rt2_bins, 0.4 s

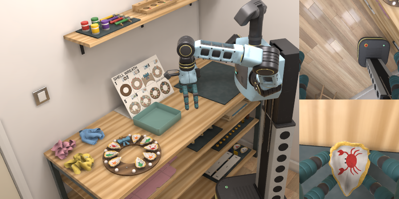R 281 -503 113, -1 -2 -100, 73 -68 1, 46, tips 19 -30 131, 19 32 131, -19 25 130, -19 -24 130. L 452 356 525, 0 0 -100, 0 -100 0, 112, tips 19 66 131, 19 -66 131, -19 -66 131, -19 66 131. Base. Camera 640 1492 1242, -2 -85 -53, -99 9 -10

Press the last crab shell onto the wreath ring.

0 166 197 127 128 129 145 182 128 128 128 128 128 128 128 128 128 128 128 128 128 128 128 128 128 128 0 128 128 128 128 128 128 128 128 128 128 128 128 128 128 128
